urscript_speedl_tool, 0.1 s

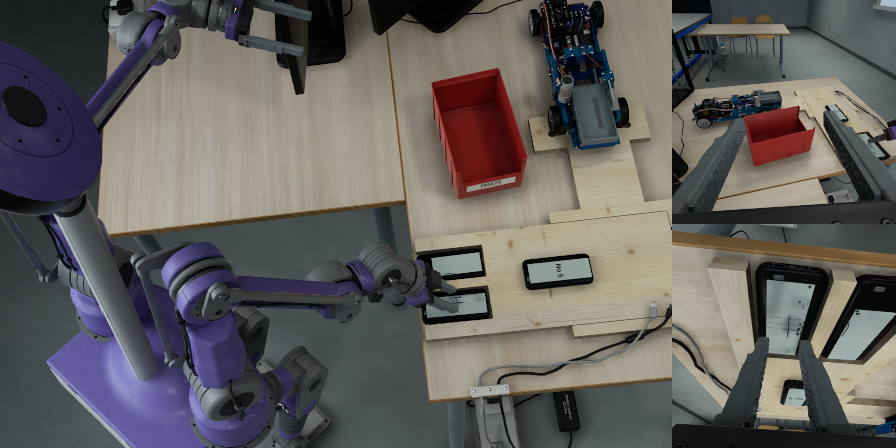R 20 1665 639, 52 85 4, -7 -1 100, 30. L -233 1311 1050, 95 27 -17, -14 -11 -98, 80. Camera 1719, -11 89 44, 99 13 0

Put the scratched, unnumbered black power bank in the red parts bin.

speedl(in_tool([-0.009, 0.001, 0.075, 0.00, 0.00, 0.00]), a=5) # right
rq_move(158) # right
speedl(in_tool([0.000, 0.000, 0.000, 0.00, 0.00, 0.00]), a=5) # left
rq_move(0) # left
